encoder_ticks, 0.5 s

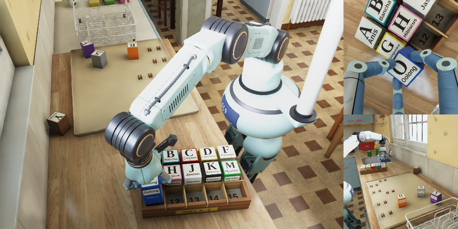R joints -36 56 46 -8 90 -44, 511 341 121, -16 -24 -96, 13 96 -26, 38, tips 0 -18 142, 30 9 145, -30 9 145. Torso joints 322. Base. Camera 577 780 764, -21 -70 -68, -96 28 0
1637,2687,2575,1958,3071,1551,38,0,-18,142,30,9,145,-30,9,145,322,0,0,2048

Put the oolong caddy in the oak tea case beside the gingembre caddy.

1626,2695,2576,1938,3067,1570,23,0,-5,134,-6,-1,127,6,-2,127,322,0,0,2048
